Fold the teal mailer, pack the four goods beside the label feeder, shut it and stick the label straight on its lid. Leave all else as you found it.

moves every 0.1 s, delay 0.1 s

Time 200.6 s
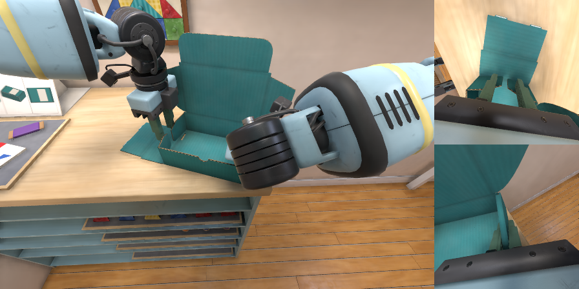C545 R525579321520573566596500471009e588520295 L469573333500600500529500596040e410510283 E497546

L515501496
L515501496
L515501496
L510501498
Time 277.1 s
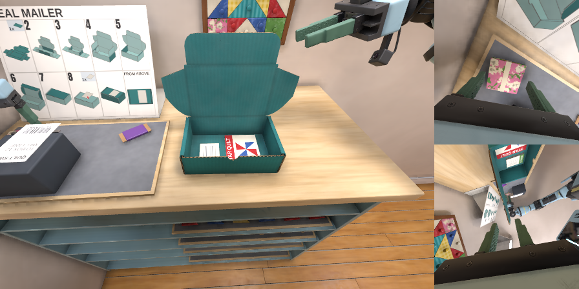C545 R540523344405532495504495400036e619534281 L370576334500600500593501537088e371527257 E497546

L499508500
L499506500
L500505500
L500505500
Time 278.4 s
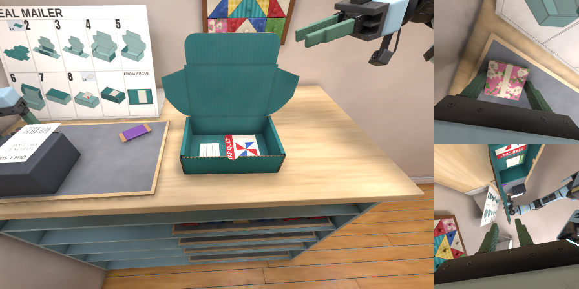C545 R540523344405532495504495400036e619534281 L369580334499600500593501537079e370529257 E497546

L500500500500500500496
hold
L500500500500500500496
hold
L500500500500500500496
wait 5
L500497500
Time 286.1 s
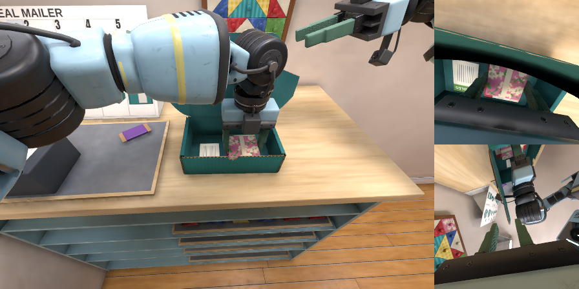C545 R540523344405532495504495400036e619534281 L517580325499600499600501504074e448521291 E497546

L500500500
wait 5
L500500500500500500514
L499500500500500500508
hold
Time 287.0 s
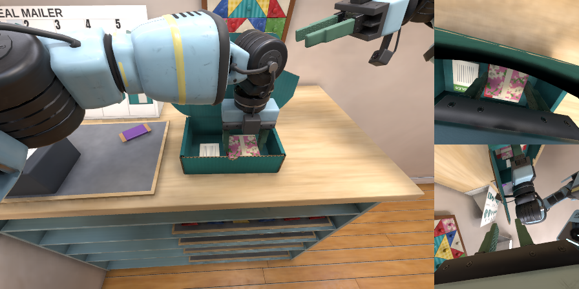C545 R540523344405532495504495400036e619534281 L517580325499600499600501504080e448521291 E497546

L500500500
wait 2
L500499500
L500494500
L500488500
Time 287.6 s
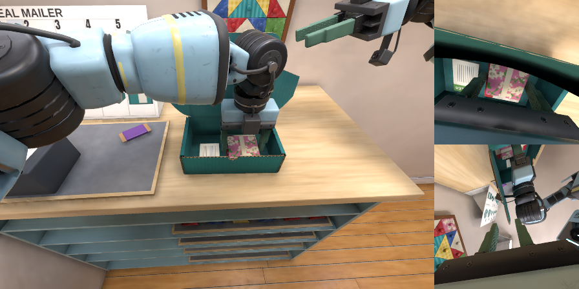C545 R540523344405532495504495400036e619534281 L517580325499600499600501504082e448521291 E497546

L499485500501500499500
L499484499
L498481498
L498478498
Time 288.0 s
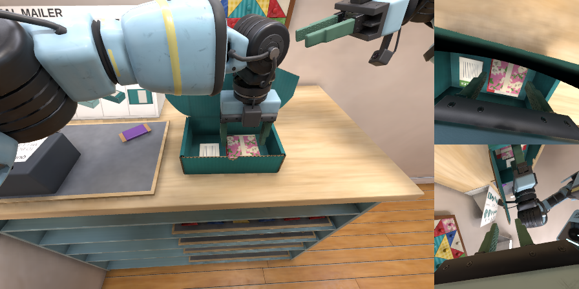C545 R540523344405532495504495400036e619534281 L516574325500600500600500504082e447518291 E497546

L497476497
L497477497
L498485498
hold
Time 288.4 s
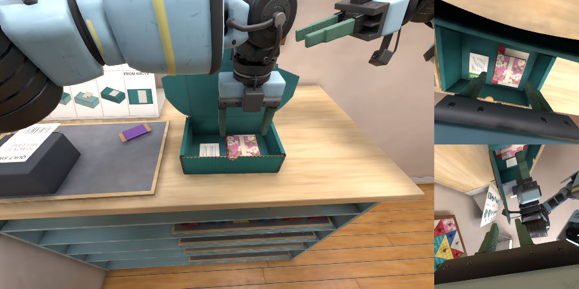C545 R540523344405532495504495400036e619534281 L515564324500600501600500504082e446514289 E497546

L500499500
hold
hold
hold
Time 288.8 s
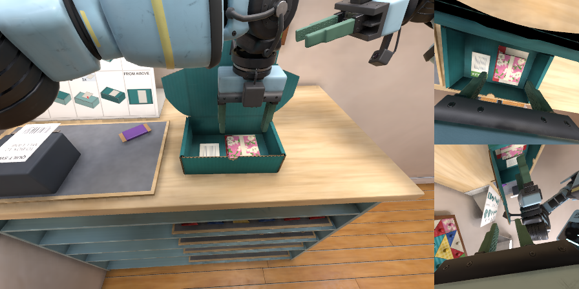C545 R540523344405532495504495400036e619534281 L515562324500600500600500504082e446513289 E497546

L490499498500493500496
L480497496500485500500
L474495496500482500496
L474495496500483500500
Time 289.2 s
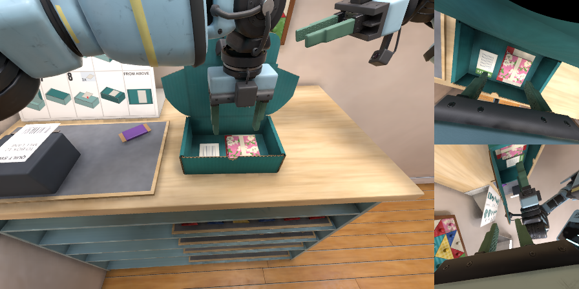C545 R540523344405532495504495400036e619534281 L510562323500600501598500518074e442512289 E497546

L475496496500483500496e475491495
L475496495499482500500
L475496494499483500500
L475496494500483500496
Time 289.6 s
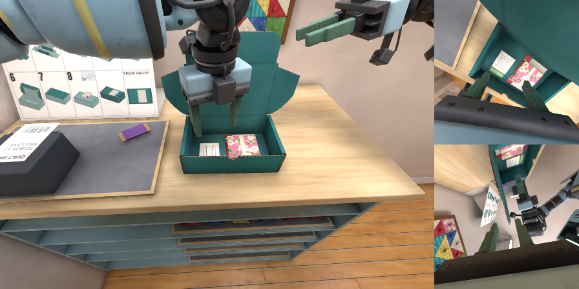C545 R540522344405532495504495400036e619534281 L499559321500600500590500543070e430508287 E497546

L476497497500483500500
L478499500500484500496
L479500501500484500500
L480500500500484500500
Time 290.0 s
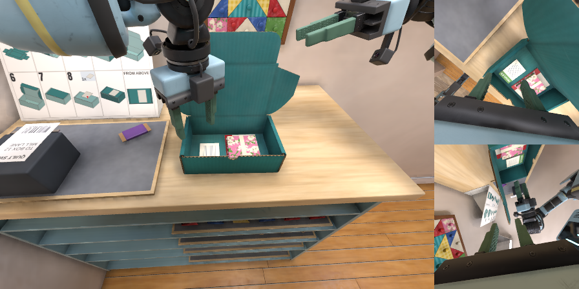C545 R540522344405532495504495400036e619534281 L489558319500600501577499564062e420506284 E497546

L480500500499484500500e485495493
L480500500499484500500
L480500501500484500500
L480501501500484501503
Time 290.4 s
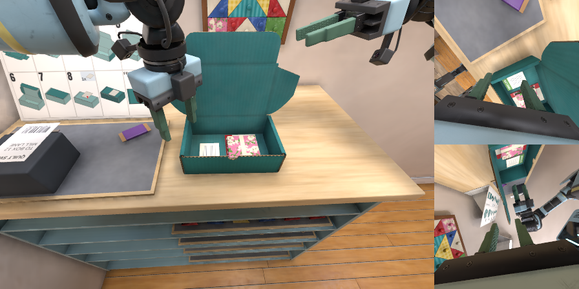C545 R540522344405532495504495400036e619534281 L480558319501600500559499581062e413505281 E497546

L480501500500484501500
L480500501500484500496
L479500505500484500500
L479500508500484500496
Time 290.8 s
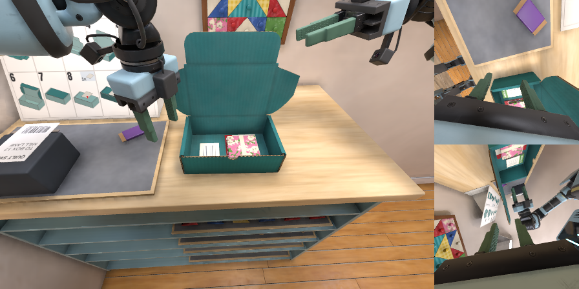C545 R540522344405532495504495400036e619534281 L471559320500600500538500593060e407505279 E497546

L480500509500484500496
L480500509500484500500
L480501509500484500500e489508498
L480501509500484500500
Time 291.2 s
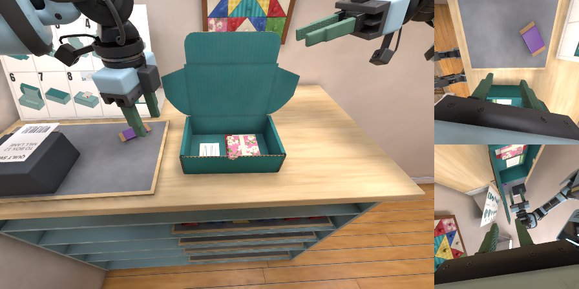C545 R540522344405532495504495400036e619534281 L462559324500600500514500599056e402505276 E497546

L480502510500484500500
L480502510500484500500
L480502509500483500500
L481503509500484500500
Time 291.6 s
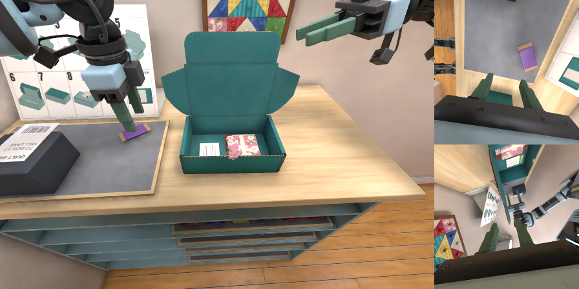C545 R540522344405532495504495400036e619534281 L454559328500600500490500599056e398508275 E497546

L485505511500485501500
L490508512500485501500
L493509512500485500500
L493509512500485500500
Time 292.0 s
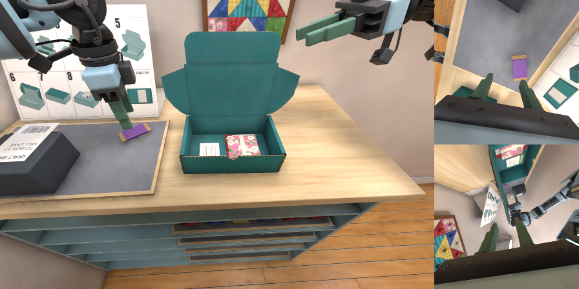C545 R540522344405532495504495400036e619534281 L448562332500600500467500594056e396509275 E497546

L492510513500485500500
L491511514500485500500
L491510513500485500500
L492509512501486500500
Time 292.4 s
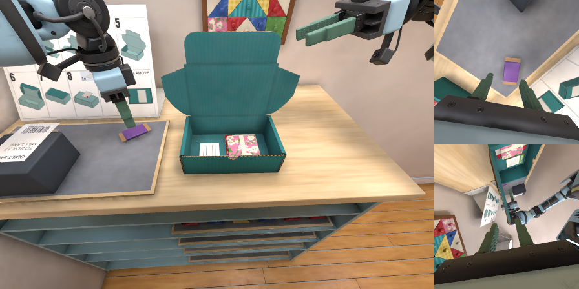C545 R540522344405532495504495400036e619534281 L444566338500600500446500584056e397512277 E497546

L495505507501491500500
L498502502
hold
hold
L500506500500500500503
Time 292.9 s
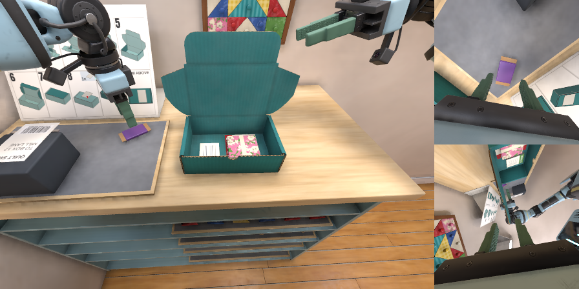C545 R540522344405532495504495400036e619534281 L442568341500600500438500578056e398513278 E497546

L501512501e501501502
L501515501499500500496
L501513500
L500512499
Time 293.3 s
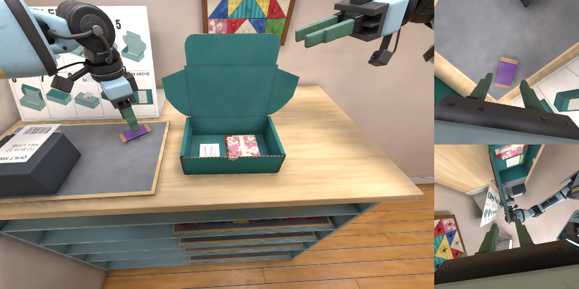C545 R540523344405532495504495400036e619534281 L443573341500600500437500578056e398514278 E497546

L499509500
L499508500
L500508500
L500507500500501500503
